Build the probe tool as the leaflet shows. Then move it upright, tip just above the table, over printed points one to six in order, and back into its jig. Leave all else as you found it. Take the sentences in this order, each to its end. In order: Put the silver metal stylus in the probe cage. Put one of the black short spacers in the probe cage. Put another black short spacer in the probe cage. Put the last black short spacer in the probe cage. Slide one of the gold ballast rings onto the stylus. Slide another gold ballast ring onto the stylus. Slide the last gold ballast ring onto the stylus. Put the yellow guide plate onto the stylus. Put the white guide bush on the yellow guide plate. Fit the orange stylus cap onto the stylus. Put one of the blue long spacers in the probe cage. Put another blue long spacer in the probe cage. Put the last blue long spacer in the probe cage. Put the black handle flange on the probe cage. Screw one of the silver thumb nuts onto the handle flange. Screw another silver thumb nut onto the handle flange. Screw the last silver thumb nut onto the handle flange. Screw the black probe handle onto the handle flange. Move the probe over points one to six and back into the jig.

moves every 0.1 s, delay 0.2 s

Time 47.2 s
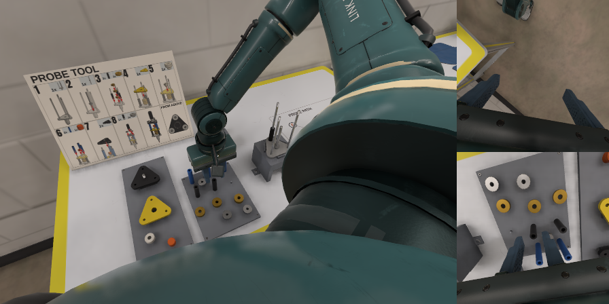C549 R490620334500600501410501457032e536508348 L393595209501600500454500411110e405534135 E455549

R498513500
R499513500
R500511500
R501508500
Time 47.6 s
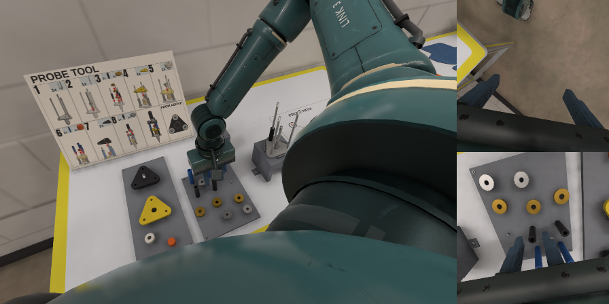C549 R489625334501600501410501457032e534510349 L393595209501600500454500411110e405534135 E455549

R500505500
hold
hold
R500499501500500500468
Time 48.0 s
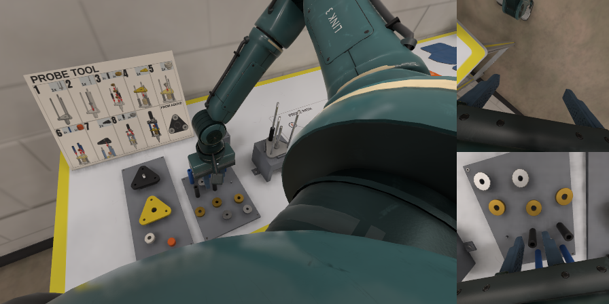C549 R489628334501600501410501457032e532513349 L393595209501600500454500411110e405534135 E455549

hold
R500500500
hold
hold
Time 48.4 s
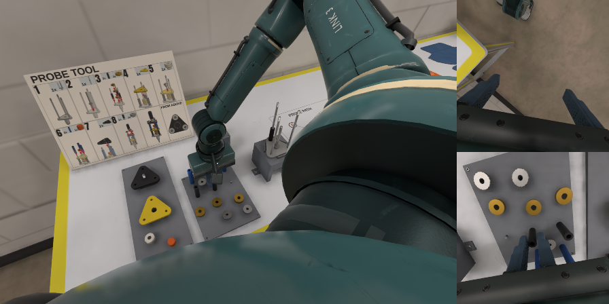C549 R489628334501600501410501457014e532513349 L393595209501600500454500411110e405534135 E455549

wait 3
R500497500
R500492500
R500484500
R501477500
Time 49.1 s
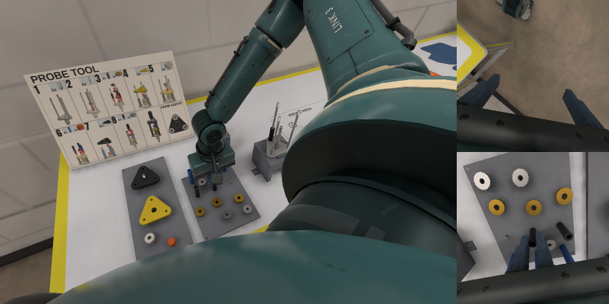C549 R489628334501600501410501457013e532512349 L393595209501600500454500411110e405534135 E455549

R501470501
R500464501
R500459501
R500457500
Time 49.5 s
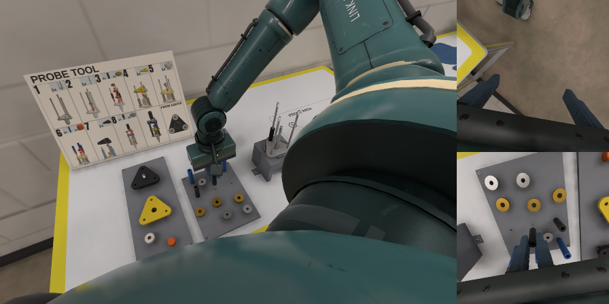C549 R489618335500600501410501457013e537506347 L393595209501600500454500411110e405534135 E455549

R500455499
R500454499
R500454499
R500454500
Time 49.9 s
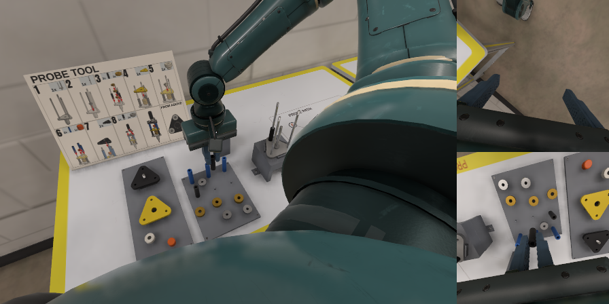C549 R489599335500600501410501457013e548498343 L393595209501600500454500411110e405534135 E455549

R503454501
R506455503
R515461507
R524468511
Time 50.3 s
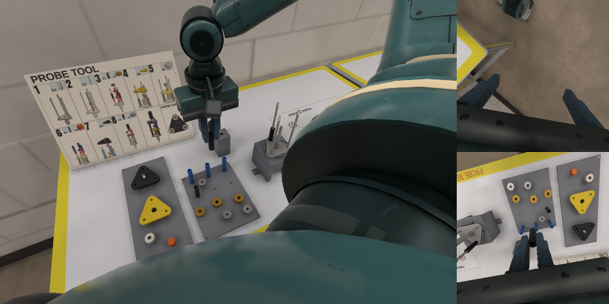C549 R490579335500600501410501456013e558492337 L393595209501600500454500411110e405534135 E455549

R534480516
R541491519e544537495
R543498519
R540501518
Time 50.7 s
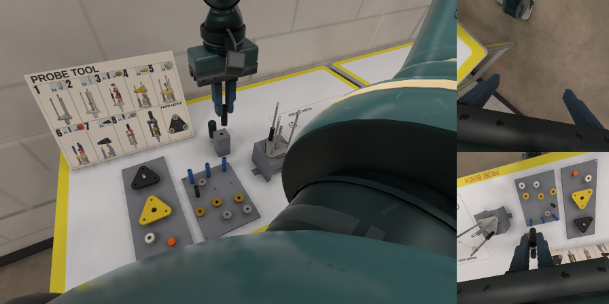C549 R499565339500600501410500456013e573496332 L393595209501600500454500411110e405534135 E455549

R530502513
R521502509e508561506
R516502507e496571510
R514502506e496551504
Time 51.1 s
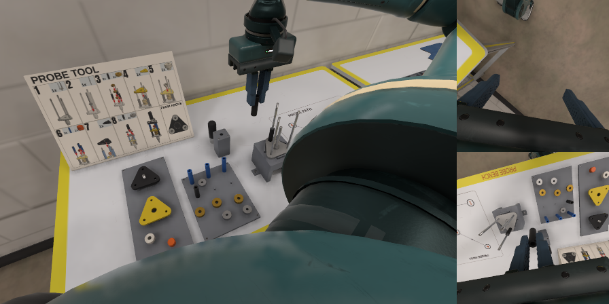C549 R515565346499600500410499456013e588520331 L393596209501600500454500411110e404534135 E455549

R515502506e502522496
R516501506e507508492
R517501507e510505491 Le500502500
R518501508e511502490
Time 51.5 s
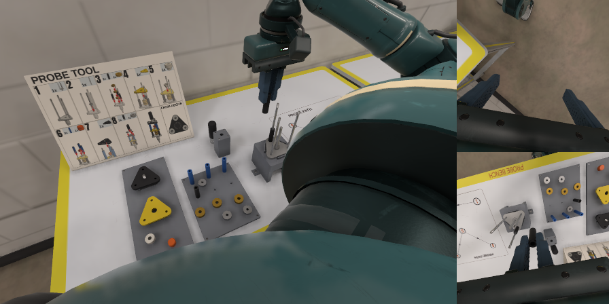C549 R521565348500600501410500456013e588541333 L393596209501600500454500411110e405534135 E455549

R518501508e511500489
R518500508e511499489
R522501509e513500486
R528501511500500500500e514500483
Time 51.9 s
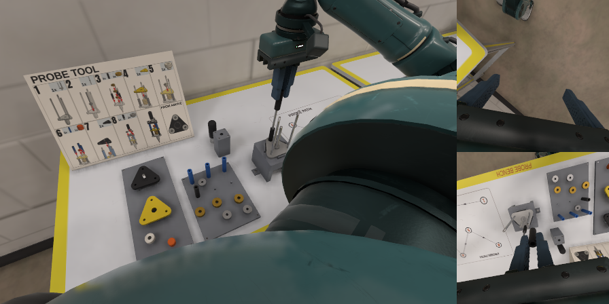C549 R529566352500600501410501456013e592543329 L393596209501600500454500411110e405534135 E455549

R530502512
R524507509e510506486
R515510507
R507510504
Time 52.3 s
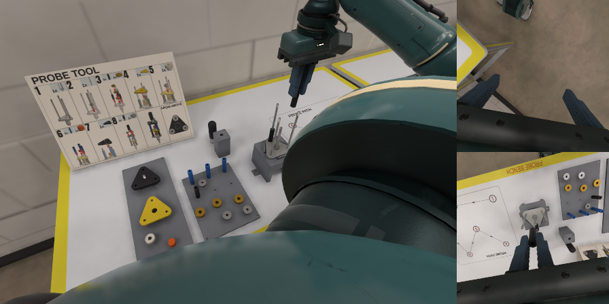C549 R540567356500600500410500456013e598544322 L393596209501600500454500411110e404534136 E455549

R502508502
hold
hold
hold
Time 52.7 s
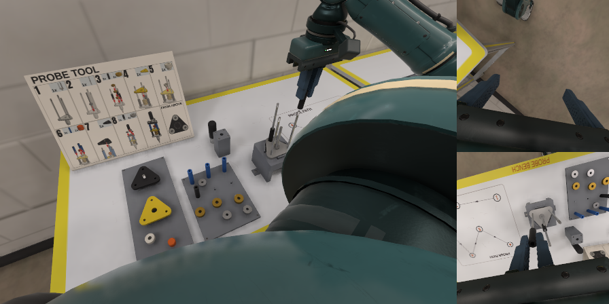C549 R544570359500600501410501456013e600545319 L393596209501600500454500411110e405534135 E455549

R500500500
R500502500
R500503500
hold
R500502500
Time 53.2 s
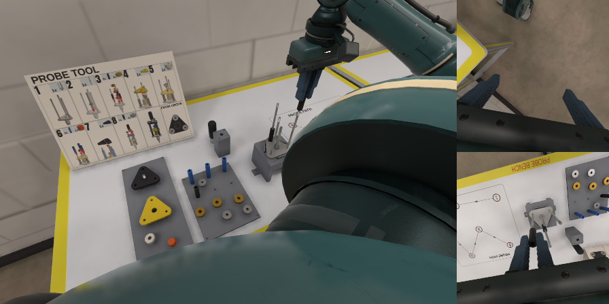C549 R544571358500600501410500456013e600545319 L393596209501600500454500411110e405534135 E455549

R500503500
R500503500
R501503500
R501503500
